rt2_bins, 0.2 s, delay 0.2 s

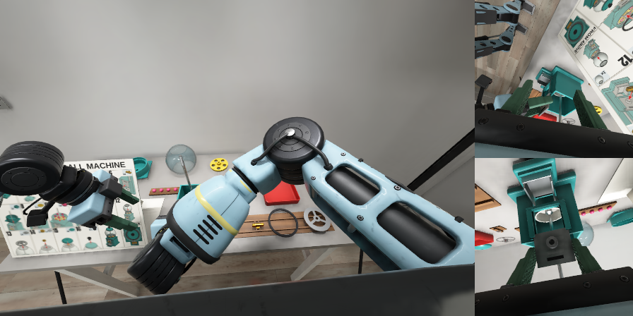R 376 121 137, 82 -1 -57, 1 100 0, 59. L 346 250 194, 10 -32 -94, 95 31 0, 69. Base. Camera 113 -7 577, 74 -6 -67, -8 -100 0

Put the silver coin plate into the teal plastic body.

0 128 128 125 128 128 128 152 128 128 128 128 128 128 95 128 128 128
